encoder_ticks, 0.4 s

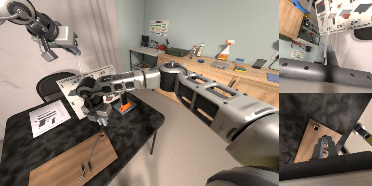R joints 87 7 -96 83 -94 84 110, 437 36 891, 2 -1 -100, -55 -84 0, 13. L joints 116 28 -98 82 -97 58 39, 622 71 1176, 70 -27 -66, 37 93 0, 8. Torso joints 398. Base. Camera 120 -31 1284, 74 -29 -61, -36 -93 0
3033,2122,960,2992,979,3003,3302,13,3369,2371,936,2986,949,2705,2492,8,398,0,0,2048

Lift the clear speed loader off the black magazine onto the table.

2880,2048,963,2825,968,2863,3504,0,3398,2399,872,2969,979,2943,2724,0,398,0,0,2048
